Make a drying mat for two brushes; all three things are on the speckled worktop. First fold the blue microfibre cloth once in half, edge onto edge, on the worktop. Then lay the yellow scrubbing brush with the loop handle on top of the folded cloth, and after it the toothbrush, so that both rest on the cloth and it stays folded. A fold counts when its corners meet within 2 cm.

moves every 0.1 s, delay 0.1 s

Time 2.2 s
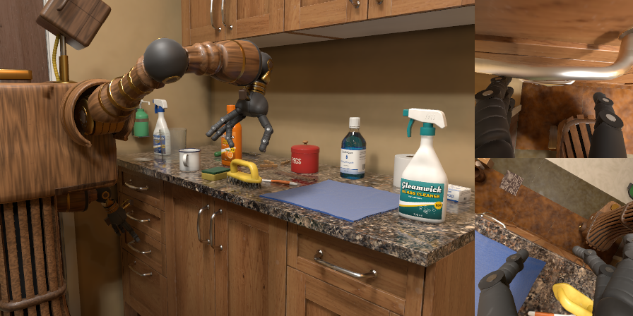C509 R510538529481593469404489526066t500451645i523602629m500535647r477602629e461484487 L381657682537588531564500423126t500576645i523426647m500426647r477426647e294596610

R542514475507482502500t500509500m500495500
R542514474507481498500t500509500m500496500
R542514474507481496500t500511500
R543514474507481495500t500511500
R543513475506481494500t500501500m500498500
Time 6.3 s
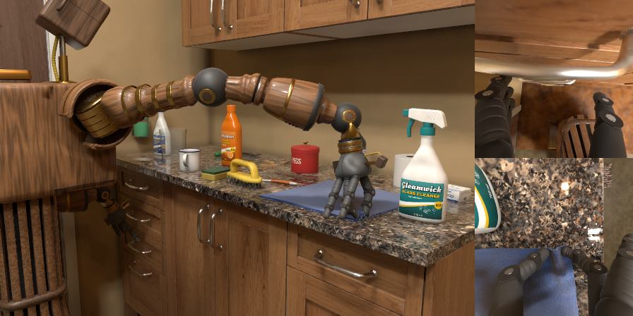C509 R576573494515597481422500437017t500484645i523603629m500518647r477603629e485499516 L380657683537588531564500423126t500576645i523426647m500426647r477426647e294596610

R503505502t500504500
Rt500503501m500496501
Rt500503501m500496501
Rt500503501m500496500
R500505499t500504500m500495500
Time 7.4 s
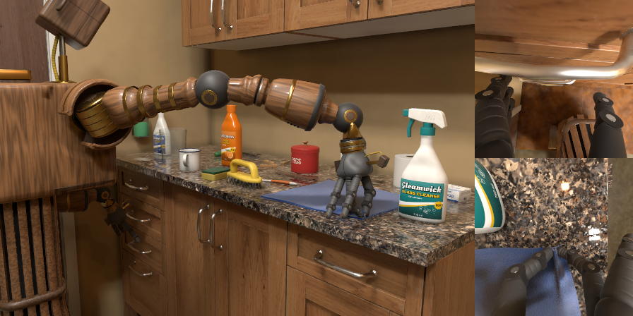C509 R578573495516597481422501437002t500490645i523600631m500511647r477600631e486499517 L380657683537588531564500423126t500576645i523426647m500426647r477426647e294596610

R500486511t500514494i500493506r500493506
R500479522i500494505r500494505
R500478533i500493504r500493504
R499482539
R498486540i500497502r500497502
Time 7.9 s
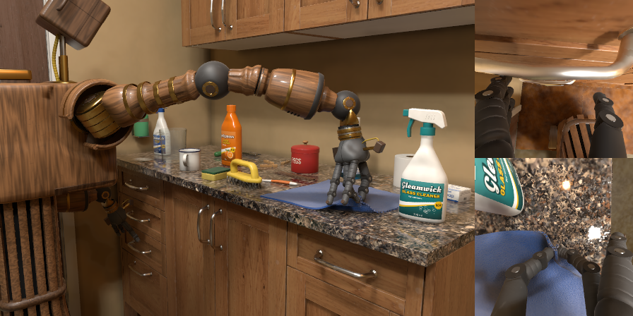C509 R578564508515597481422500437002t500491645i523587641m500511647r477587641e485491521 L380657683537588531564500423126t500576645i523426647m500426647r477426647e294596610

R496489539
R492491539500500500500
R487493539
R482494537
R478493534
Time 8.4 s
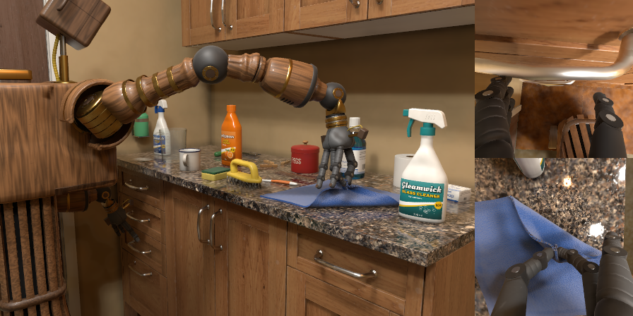C509 R572560530515597481422500437002t500491645i523586642m500511647r477586642e482481526 L381657683537588531564500423126t500576645i523426647m500426647r477426647e294596610

R473493530
R468492525
R465490519
R462489513
R460490509
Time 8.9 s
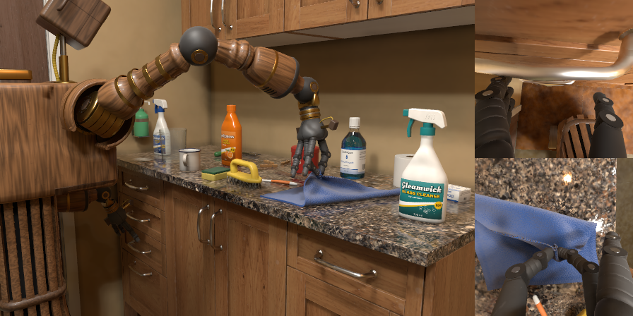C509 R555555543516597481422500437002t500491645i523586642m500511647r477586642e474471516 L381657683537588531564500423126t500576645i523426647m500426647r477426647e294596610

R460494502
R460498495
R461506495
R463515498
R470525502
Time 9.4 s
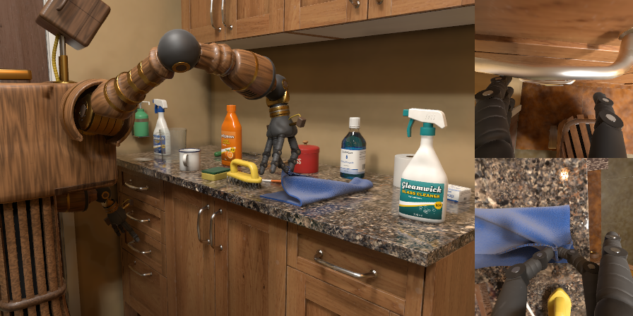C509 R533556542516597482422501437002t500491645i523586642m500511647r477586642e466481493 L380657682537588531564500423126t500576645i523426647m500426647r477426647e294596610

R477531504
R486531503
R494526502
R498515501
hold
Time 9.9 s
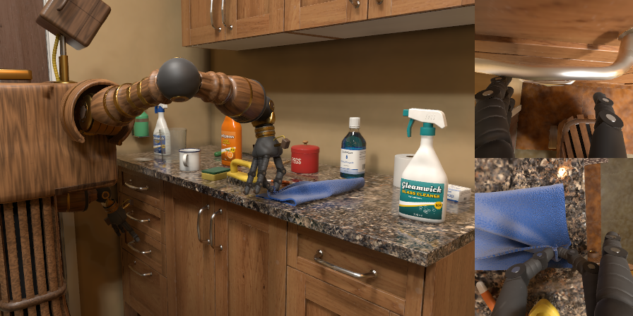C509 R527570544515597481422500437002t500491645i523586642m500511647r477586642e467493488 L381657683537588531564500423126t500576645i523426647m500426647r477426647e294596610

hold
R500500500
hold
Rt500513494i500503498r500503498
Rt500509495i500504497m500485492r500504497
R500499500t500498498i500508494m500497497r500508494
R500498500t500487500i500514489m500509500r500514489
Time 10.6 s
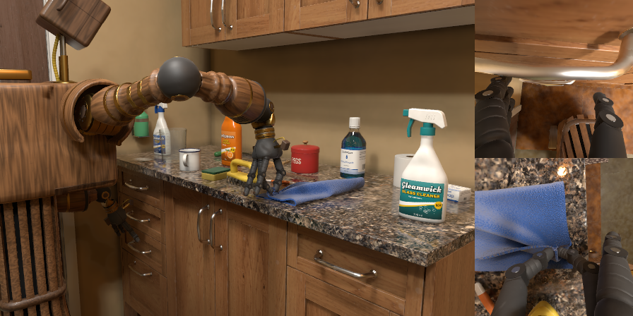C509 R527570544515597481422500437003t500490644i523587641m500511646r477587641e467493489 L380657683537588531564500423126t500576645i523426647m500426647r477426647e294596610

Rt500485500i500513490m500512500r500513490
Rt500484501m500513501
R500498500t500491501i500506495m500507501r500506495
R500490500501505500500t500496500
R500481500503511499500i500503498r500503498
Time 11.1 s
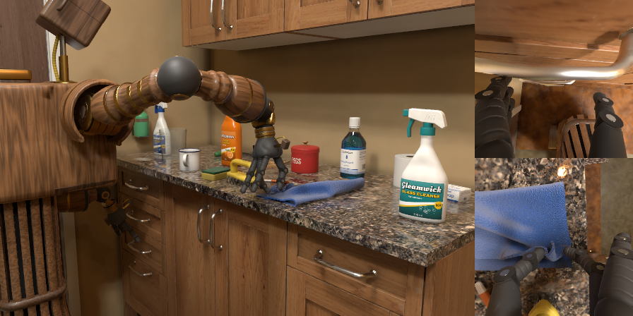C509 R527568544514597482420500440031t500475645i523597634m500524647r477597634e467492489 L381657683537588531564500423126t500576645i523426647m500426647r477426647e294596610

R504475502506516497500t500501500m500499500
R510474505509520495500i500504497r500504497
R517480510510521494500i500505496r500505496
R523490515512520493500
R526497517512519493500
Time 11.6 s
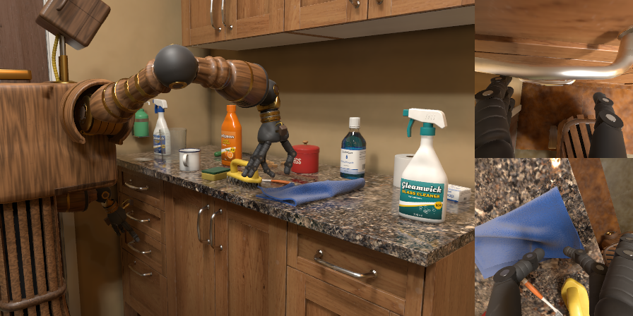C509 R534558549519598492405516473030t500476645i523602630m500523647r477602630e465484491 L380657683537588531564500423126t500576645i523426647m500426647r477426647e294596610

R527500517513519494500
R528501517513520496500
R529502517513520497500
R529502518513520497500
R528501518513520498500
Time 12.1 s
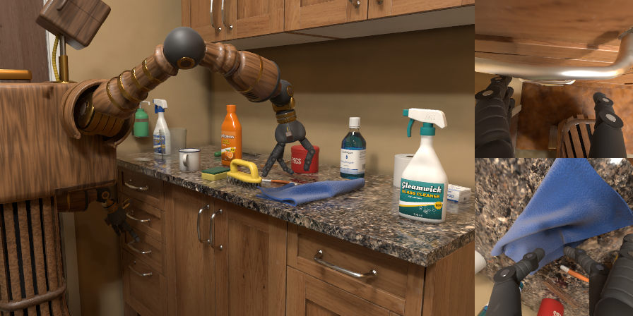C509 R550558558526596507404525515029t500476645i523603629m500523647r477603629e470473506 L380657683537588531564500423126t500576645i523426647m500426647r477426647e294596610

R528501518513520498500
R528501518514520499500
R529501518514519500500
R529502517514519500500
R528502517514519501500
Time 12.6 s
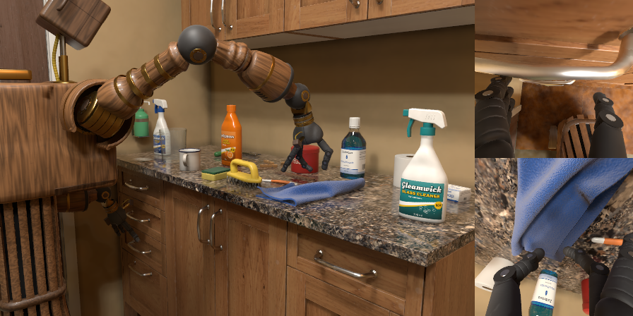C509 R566559569532593519418517555029t500476645i523603629m500523647r477603629e476472522 L381657683537588531564500423126t500576645i523426647m500426647r477426647e294596610

R528502517515519501500
R525501515513517501500
R520501512511513501500
R512500508507508501500
hold
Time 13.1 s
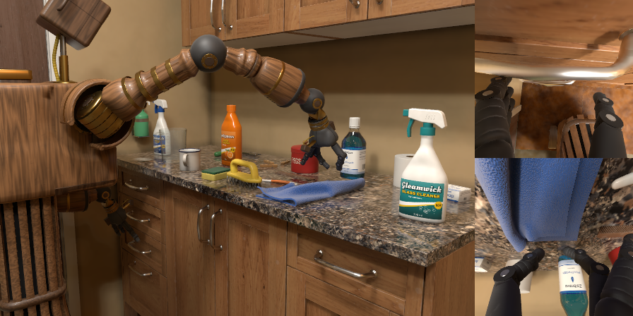C509 R578560576536588529437500578029t500476645i523603629m500523647r477603629e481476533 L381657683537588531564500423126t500576645i523426647m500426647r477426647e294596610

hold
hold
hold
hold
R495508502499500501500
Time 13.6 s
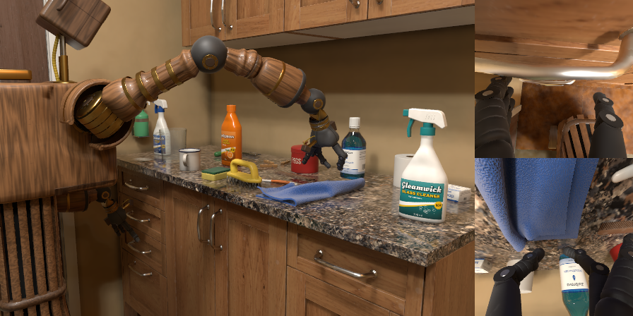C509 R578560576536588529437500578029t500476645i523603629m500523647r477603629e481476533 L381657683537588531564500423126t500576645i523426647m500426647r477426647e294596610

R491517505498500502500
R493523507498500503500
R499524507498500503500
R502521506498500502500
R503514504499500501500
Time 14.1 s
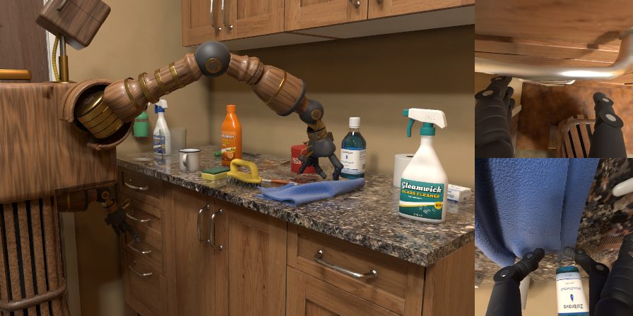C509 R576571580532591526437500578029t500476645i523603629m500523647r477603629e484480539 L381657683537588531564500423126t500576645i523426647m500426647r477426647e294596610

R502506502
hold
hold
Rt500499500
R500501499t500504500m500495500
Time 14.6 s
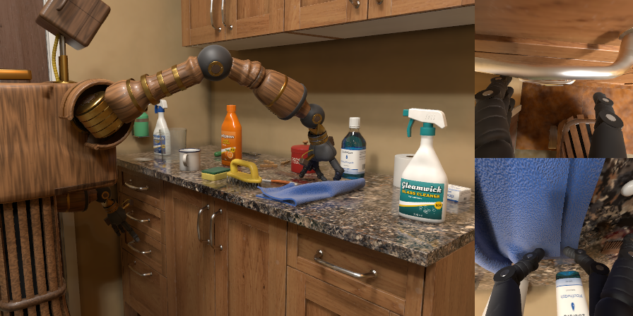C509 R576573580532591526437500578029t500476645i523603629m500523647r477603629e485481540 L381657683537588531564500423126t500576645i523426647m500426647r477426647e294596610

R501501498t500505500
R502501498m500494500
R502501498500500501500t500505500m500494500
R502501498t500505500m500494500
R502501498t500505500m500494500
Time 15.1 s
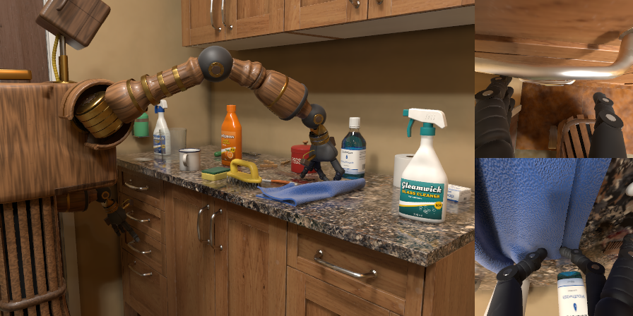C509 R577573579532591526437500578016t500481645i523603629m500515647r477603629e485482541 L380657683537588531564500423126t500576645i523426647m500426647r477426647e294596610

R502501497t500505500m500494499
R502501497t500505500m500494499
R502501497t500505500m500494500
R502501497t500504500m500495500
Rt500504500m500495500
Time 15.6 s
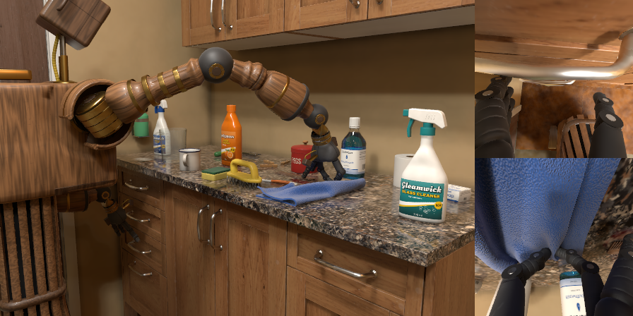C509 R578573578532591526437500578004t500488645i523603629m500509647r477603629e486483540 L380657683537588531564500423126t500576645i523426647m500426647r477426647e294596610

R501501499t500505500m500493499
R501501499t500505500m500497499
Rt500506500
Rt500506497i500499501m500489495r500499501
Rt500510495i500496504m500480491r500496504
Rt500514493i500494505m500474487r500494505
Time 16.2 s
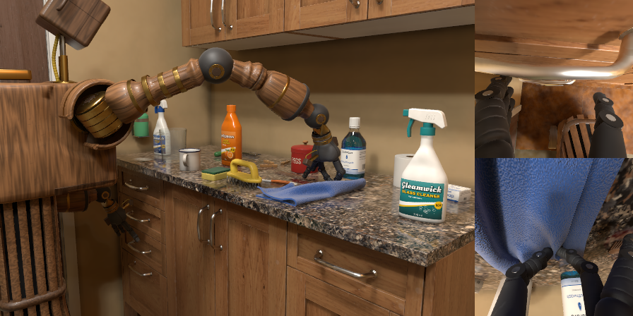C509 R579573577532591526437500578002t500490646i523602629m500510648r477602629e486483540 L380657683537588531564500423126t500576645i523426647m500426647r477426647e294596610

Ri500493505r500493505
Ri500494505m500476488r500494505
R500500501i500494505r500494505
R500493503502499500500i500493505r500493505
R499484506505499501500
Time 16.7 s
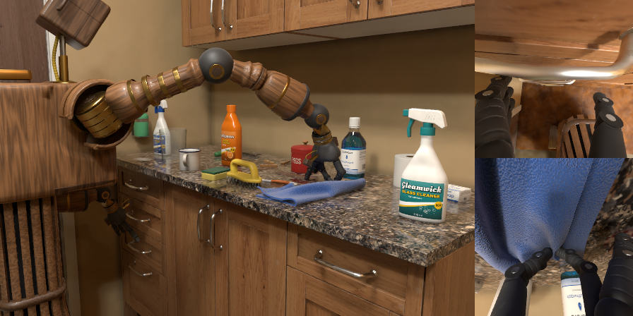C509 R579572577531591526437499578001t500490645i523594637m500509648r477594637e485483540 L380657683537588531564500423126t500576645i523426647m500426647r477426647e294596610

R499481512507499501500
R499484517508498501500i500496502r500496502
R499495521508498501500i500495503r500495503
R499506522507499501500i500495503r500495503
R499513515506499501500i500495502r500495502
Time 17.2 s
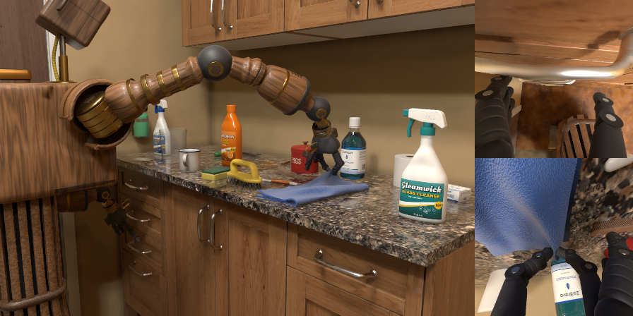C509 R578566586529588539435488575001t500490645i523585642m500509648r477585642e485482542 L380657683537588531564500423126t500576645i523426647m500426647r477426647e294596610

R500515506506499501500i500497501r500497501
R500510501i500498501r500498501
Ri500496502r500496502
hold
Ri500497501r500497501
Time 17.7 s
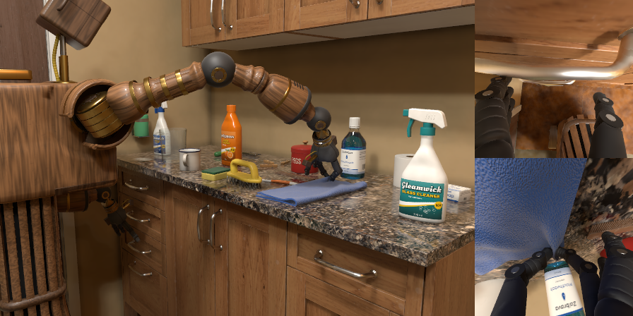C509 R578571589527585545435483574001t500490645i523580644m500509648r477580644e487485543 L381657683537588531564500423126t500576645i523426647m500426647r477426647e294596610

Rt500513494
R500499500t500507496i500506497m500485492r500506497
Rt500495499i500514492m500501497r500514492
R500498500t500487500i500523486m500513499r500523486
R500498500t500486500m500515499
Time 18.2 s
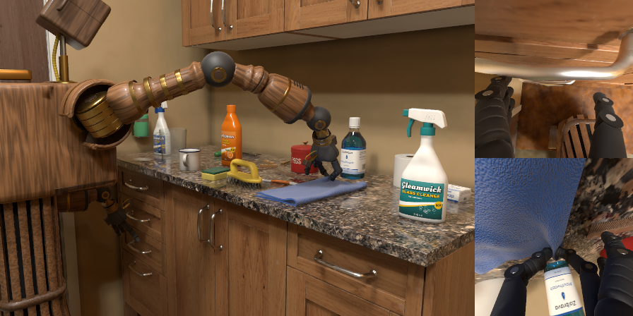C509 R578571589527585545435483574004t500488645i523586641m500509646r477586641e487485543 L381657683537588531564500423126t500576645i523426647m500426647r477426647e294596610

R500498500t500488500i500512491m500514500r500512491
R500496500500499500500t500494500m500506500
R500483500497496500500i500503497r500503497
R497468499494492500500
R486460495492489501500
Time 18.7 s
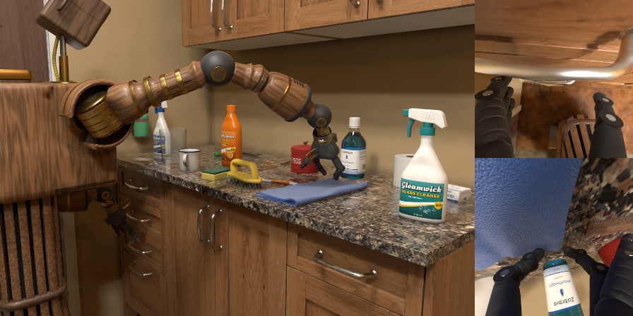C509 R578566589526586543431485571030t500475645i523601630m500523646r477601630e486482543 L381657683537588531564500423126t500576645i523426647m500426647r477426647e294596610

R476460490491487501500i500503497r500503497
R472467488492487501500
R473477489494489502500
R484489493496494502500
Ri500503497r500503497
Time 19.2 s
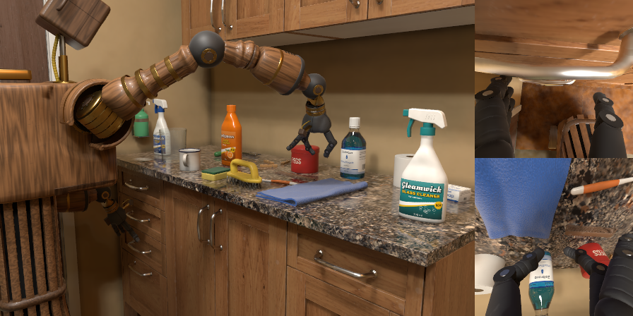C509 R565549584516592536418492556030t500475645i523601631m500523646r477601631e479471535 L380657682537588531564500423126t500576645i523426647m500426647r477426647e294596610

R500501500
R500500500500500500500
R499499500
hold
hold
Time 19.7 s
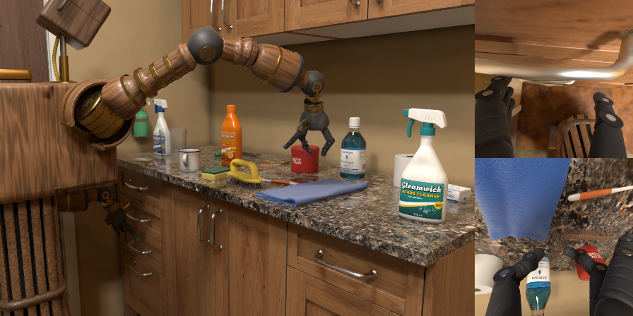C509 R565549584515592535418492556030t500475645i523601631m500523646r477601631e479470535 L381657683537588531564500423126t500576645i523426647m500426647r477426647e294596610

hold
Rt500498501i500502498m500502501r500502498
Rt500485504i500495504m500514504r500495504
Rt500470505i500485511m500532504r500485511
Rt500457501i500478513m500539501r500478513
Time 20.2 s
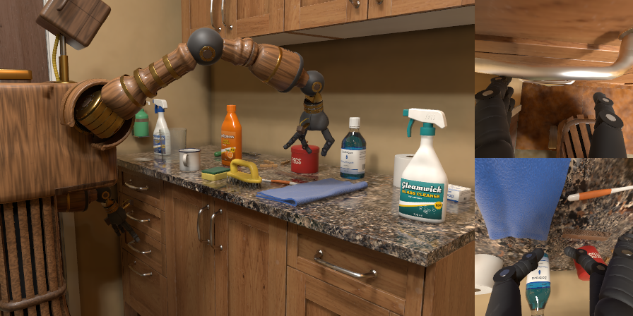C509 R565549584515592535418492556044t500469647i523597634m500531649r477597634e479471535 L381657683537588531564500423126t500576645i523426647m500426647r477426647e294596610

Rt500462496i500482509m500537496r500482509
Rt500474495i500490504r500490504
Rt500486496
Ri500499500r500499500
Ri500499500r500499500
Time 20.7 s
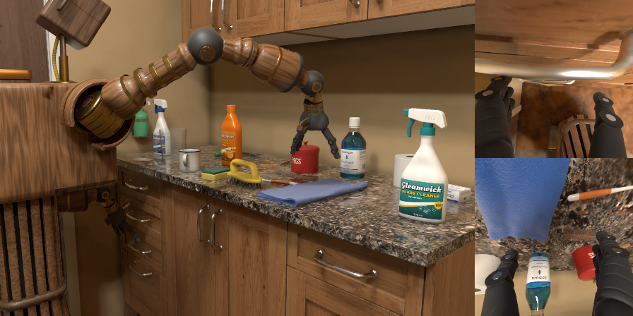C509 R565549584515592535418492556126t500427646i523575647m500573647r477575647e479471535 L381657683537588531564500423126t500576645i523426647m500426647r477426647e294596610

R494500500499498500500t500507499i500491500m500492500r500491500
R483499499496494499500t500511499i500488500m500488500r500488500
R473498499494489498500t500510499i500490499m500488500r500490499
R467498499493484497500t500508499i500490499m500489499r500490499
R465499499492480497500t500507500i500489500m500489500r500489500
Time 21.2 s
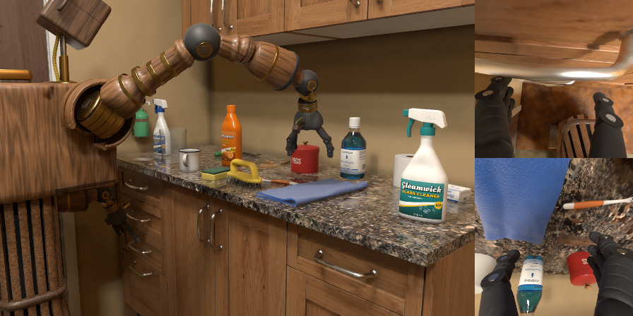C509 R557549584513594531411498546107t500436645i523562647m500561647r477562647e474465530 L381657683537588531564500423126t500576645i523426647m500426647r477426647e294596610

R466499499491478497500t500507500i500488500m500488500r500488500
R466499499491478498500t500507500i500488500m500488500r500488500
R465499500492478499500t500507500i500489500m500488500r500489500
R465499499493478499500t500508500i500488500m500488500r500488500
R465499499493478499500t500509499i500488500m500489500r500488500
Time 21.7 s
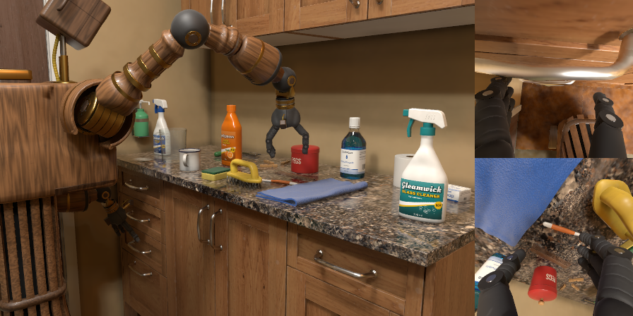C509 R537548583507598520400507505081t500445645i523545647m500543647r477545647e468459524 L381657683537588531564500423126t500576645i523426647m500426647r477426647e294596610

R465499499493478500500t500510499i500495500m500495500r500495500
R465499499493478500500t500510500i500495500m500496500r500495500
R465499500493477501500t500510500i500497500r500497500
R466499500493477501500t500510500
R468500499494481502500t500502500i500498500m500498500r500498500
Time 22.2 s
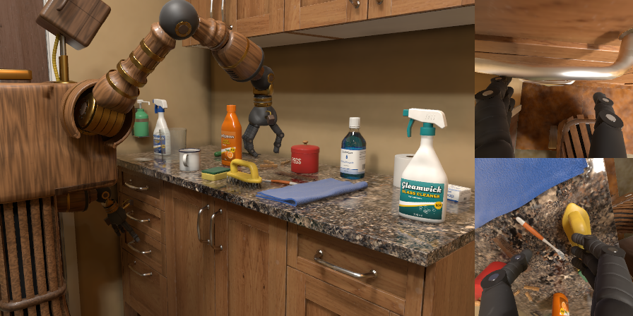C509 R518548582502600508408505462059t500458645i523535647m500535647r477535647e461453522 L381657683537588531564500423126t500576645i523426647m500426647r477426647e294596610

R470500499495487502500t500505499i500495499m500496499r500495499
R479500499497492502500t500501500i500499500m500499500r500499500
R491499500t500507500i500497500m500498500r500497500
Rt500503500i500502500m500502500r500502500
hold
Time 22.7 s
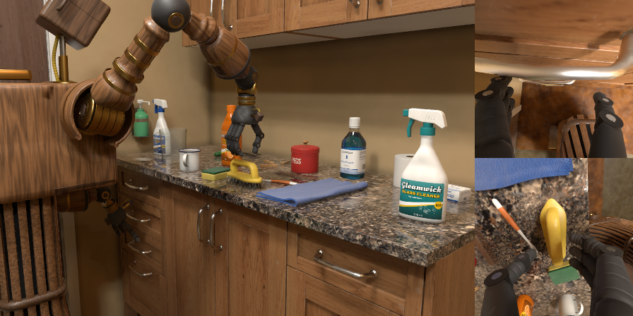C509 R507548582499600502416500446051t500464645i523532647m500532646r477532647e458450523 L380657683537588531564500423126t500576645i523426647m500426647r477426647e294596610

hold
R497511500499499499500t500505500i500495500m500495500r500495500
R495521500498498499500i500495500m500495500r500495500
R497523500498498499500t500505500
R500519500t500505500i500495500m500495500r500495500
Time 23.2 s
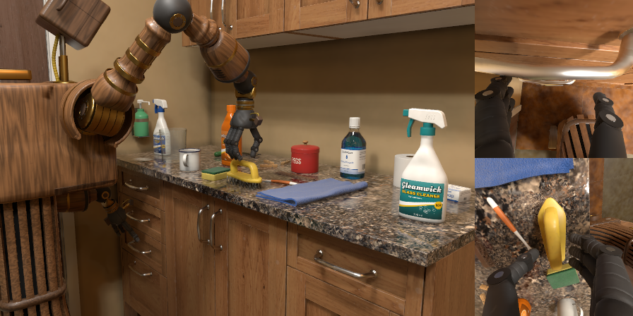C509 R506554582499600500417500444044t500468645i523530646m500530646r477530646e461452525 L380657683537588531564500423126t500576645i523426647m500426647r477426647e294596610

R499511500t500505500i500495500m500495500r500495500
Rt500505500i500495500r500495500
Rt500505500i500495500m500496500r500495500
R500499500t500505500i500495500m500496500r500495500
Rt500505500i500495500m500496500r500495500
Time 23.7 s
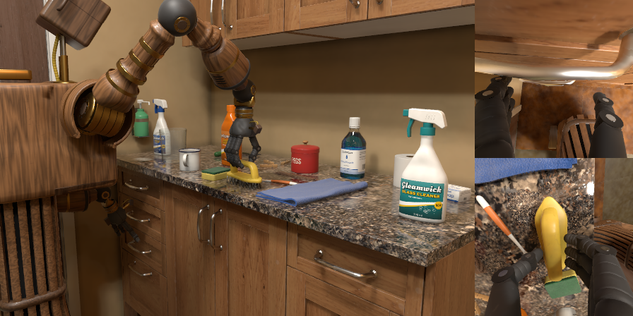C509 R505558582500600500417500444032t500474645i523523646m500524646r477523646e462453525 L380657683537588531564500423126t500576645i523426647m500426647r477426647e294596610

Rt500505500i500495500m500496500r500495500
Rt500505500i500495500m500496500r500495500
Rt500499500i500495500m500496500r500499500
Rt500499500i500501500m500496500
Ri500501500m500495500r500501500
Rt500501500i500499500m500501500r500499500
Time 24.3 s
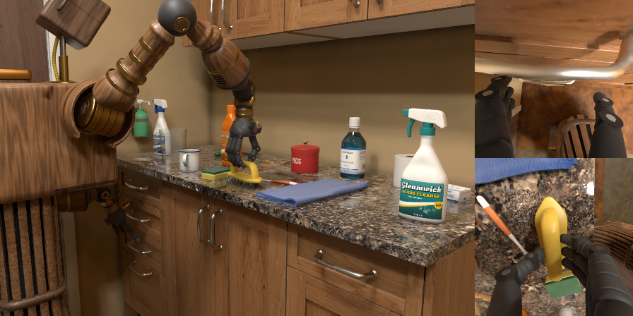C509 R506558582500600500417500444024t500476645i523519647m500518647r477520647e462453525 L381657683537588531564500423126t500576645i523426647m500426647r477426647e294596610

Rt500508498i500495499m500498499r500496499
Rt500514495i500492498m500495498r500493498
Rt500517493i500491497m500492497r500491497
R500498500t500516494m500492497
R500487500502500501500i500490497m500491497r500491497
R501476499503501502500
R504472495502508502500
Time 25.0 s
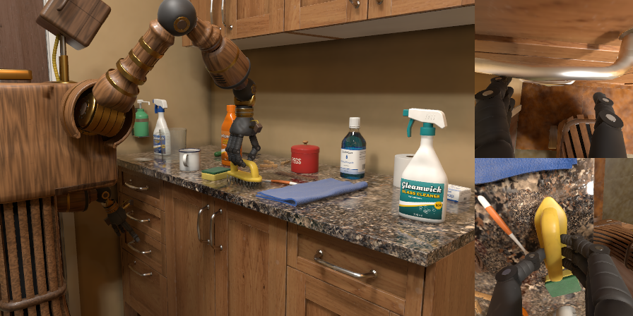C509 R506555582499600502417500444021t500479644i523517647m500518646r477518646e460452522 L381657683537588531564500423126t500576645i523426647m500426647r477426647e294596610

R509472491500517501500
R516480487499522500500
R521490483498524499500
R523496481498525499500
R523499480498525499500
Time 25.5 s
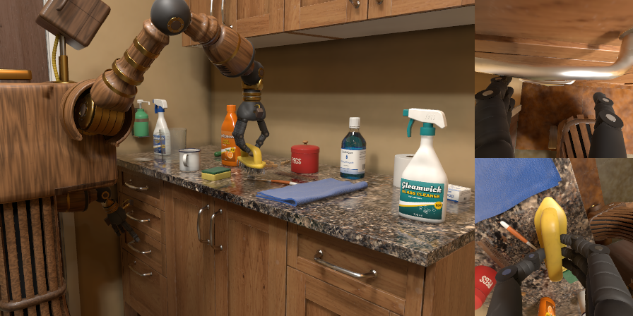C509 R514544575499600502403500477021t500479644i523517647m500518646r477518646e460455515 L381657683537588531564500423126t500576645i523426647m500426647r477426647e294596610

R523500480498524500500
R523499481499524500500
R523499481500525499500
R523499480499525499500
R523499480499524500500
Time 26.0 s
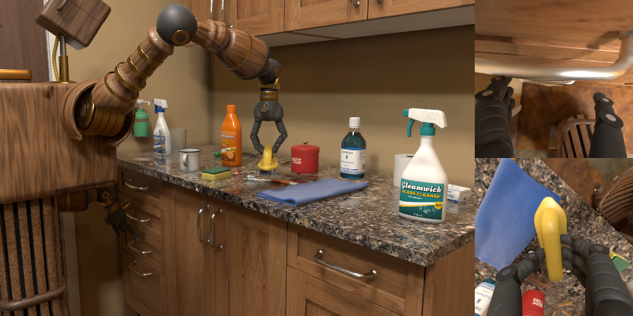C509 R527544565500600501403500524021t500479644i523517647m500518646r477518646e464462511 L381657683537588531564500423126t500576645i523426647m500426647r477426647e294596610

R524499480500524500500
R524499481500525500500
R523500480500525500500
R523500480500524500500
R523501480499523500500
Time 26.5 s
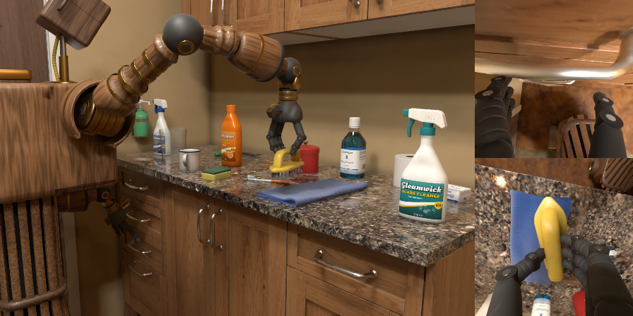C509 R540545553500600501425499566021t500479645i523517647m500518646r477518646e468467510 L381657683537588531564500423126t500576645i523426647m500426647r477426647e294596610

R524510481499515499500
R523521482500506499500
R515525488
R505522495
R499512500
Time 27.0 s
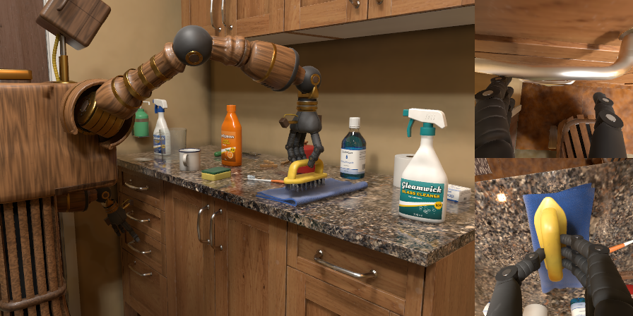C509 R551554545500600501439499579021t500479645i523517647m500518646r477518646e474474513 L381657683537588531564500423126t500576645i523426647m500426647r477426647e294596610

R498502501
hold
hold
R500500500t500514495i500495498m500492498r500495498
Rt500506500i500503501m500501501r500505502
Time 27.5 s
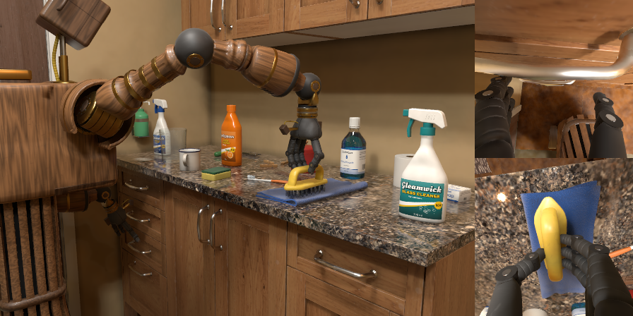C509 R550556545500600500439500579021t500479645i523517647m500518646r477518646e474474512 L381657683537588531564500423126t500576645i523426647m500426647r477426647e294596610

Rt500484506i500529506m500521505r500536505
Rt500460505i500567494m500537504r500562496
Rt500452501i500574484m500549499r500572483
Rt500460496i500549484m500538496r500551479
Rt500474494i500527484m500523495
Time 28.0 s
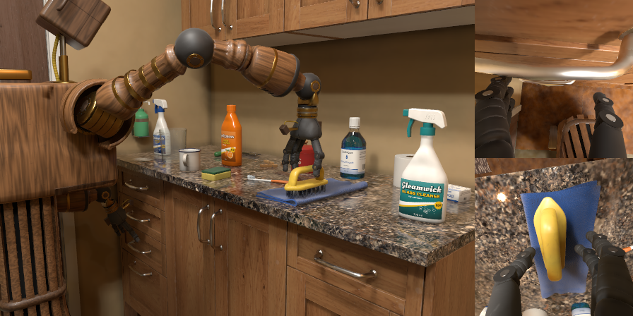C509 R550556545500600500439500579097t500444650i523584643m500559651r477584642e474474512 L381657683537588531564500423126t500576645i523426647m500426647r477426647e294596610

Ri500512491r500511491
Ri500508493r500506495
R500499500t500499499m500499500
R500489500500503500500t500509499m500490500
R500477500501507499500t500511500m500489500
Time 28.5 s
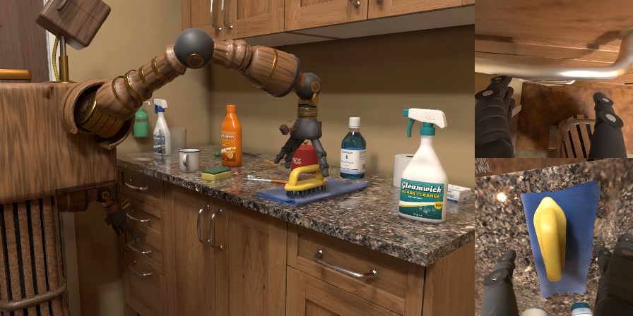C509 R550555545500600500439500579126t500428646i523600632m500572647r477602629e474473512 L381657683537588531564500423126t500576645i523426647m500426647r477426647e294596610

R496472508502514499500t500510499m500490499
R491474517502520499500t500508499m500490499
R488483526502523500500t500506499m500489499
R487492533503523500500t500506500m500488500
R486499535503523500500t500506500m500488500
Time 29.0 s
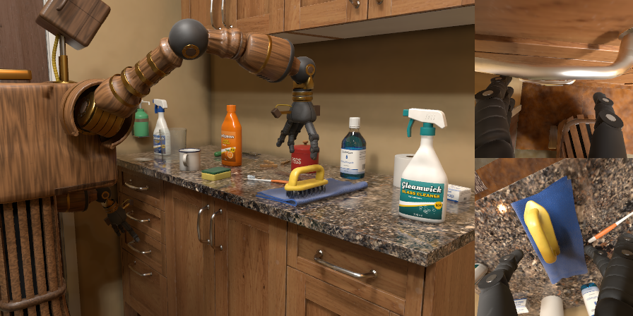C509 R547543553502600503468498595095t500441645i523600632m500554646r477603629e470466515 L380657683537588531564500423126t500576645i523426647m500426647r477426647e294596610

R485503535503523500500t500507500m500487495
R485508534503523500500t500508500m500488490
R486513532503523500500t500509500m500487485
R488518530504523501500t500509498m500489489
R489523527504523501500t500509494m500489493
